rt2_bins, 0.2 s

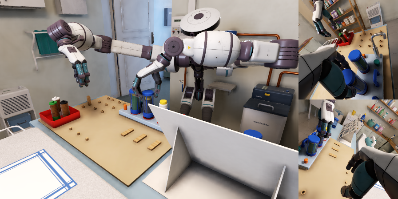R 790 -435 231, 0 0 -100, 47 88 0, 55, tips 21 21 153, 30 96 155, 6 95 155. L 685 -137 163, 1 0 -100, -36 93 0, 51, tips 23 -20 153, 31 -92 155, 6 -90 154. Base. Camera 1444 192 479, -85 -36 -38, -38 92 -2

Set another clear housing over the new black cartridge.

0 128 128 128 128 128 128 138 128 128 128 128 128 128 128 128 128 128 128 128 128 128 128 145 128 129 128 127 127 128 128 127 128 128 128 128
